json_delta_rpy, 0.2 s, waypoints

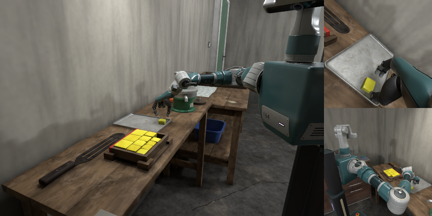R 417 -473 60, 1 0 -100, 93 -37 1, 45, tips 15 17 125, 23 77 126, 6 77 125, -9 40 66, -21 39 60. Base. Camera 479 551 418, -6 -95 -30, -100 6 0

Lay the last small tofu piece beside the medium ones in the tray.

{"arm": {"position": {"x": 0.6, "y": 0.6, "z": -4.6}, "rotation": {"roll": 0.0, "pitch": 0.0, "yaw": -0.1}, "thumb": {"thumb_x": 0.1, "thumb_y": -0.2, "thumb_z": 0.0}, "index": {"index_x": 0.0, "index_y": 0.1, "index_z": 0.0}, "middle": {"middle_x": 0.0, "middle_y": 0.2, "middle_z": 0.0}, "little": {"little_x": 0.2, "little_y": 0.0, "little_z": 0.2}}}
